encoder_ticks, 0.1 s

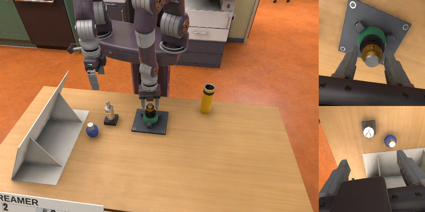R joints -24 -1 35 113 0 33 -81, 327 -69 283, 0 0 -100, 97 26 0, 94. L joints -14 14 60 112 0 -6 34, 263 137 115, 0 0 -100, -34 94 0, 52. Torso joints 782. Base. Camera 978 395 893, -67 -20 -71, -29 96 1
1773,2037,2449,3333,2049,2419,1128,94,1884,2203,2730,3321,2052,1985,2434,52,782,0,0,2048

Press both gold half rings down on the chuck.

1773,2037,2449,3333,2049,2419,1128,94,1884,2203,2730,3321,2049,1985,2436,52,782,0,0,2048
